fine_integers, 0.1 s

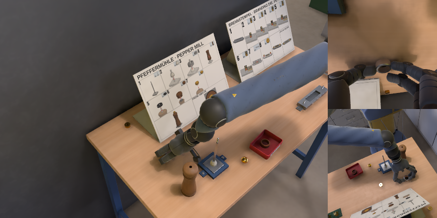R 792 -126 9, 48 14 -87, -1 99 15, 27, tips 0 -25 158, 15 28 160, -15 21 158. Base. Camera 237 337 1034, 53 -43 -73, -63 -77 -1
79182,-12622,870,318,26311,2022,2704,0,-2498,15782,1517,2798,15959,-1517,2113,15770,0,0,0

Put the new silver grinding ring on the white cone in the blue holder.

79230,-12656,1902,181,26266,1991,1138,0,-1983,15594,1517,1893,15707,-1517,1972,15760,0,2,4
